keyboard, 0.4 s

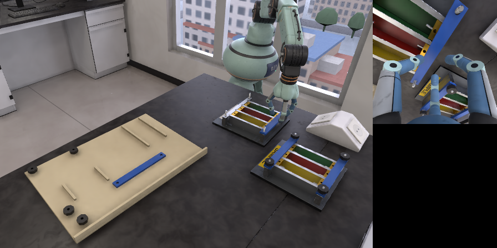R 376 636 961, -1 100 1, 76 1 -65, 47, tips 0 -32 147, 27 16 147, -27 16 147. Base. Camera 733, 0 58 82, 100 0 0

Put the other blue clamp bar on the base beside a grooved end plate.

> r16
